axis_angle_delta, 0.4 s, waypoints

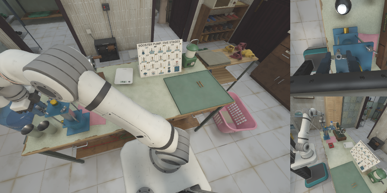R 411 539 299, 0 0 -100, 100 -4 0, 35. Base. Camera -7 129 801, 56 -17 -81, -30 -96 0

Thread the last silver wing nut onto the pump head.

position: -0.1 0.0 -0.6; gripper: 0.0
base: 0.0 0.0 0.0
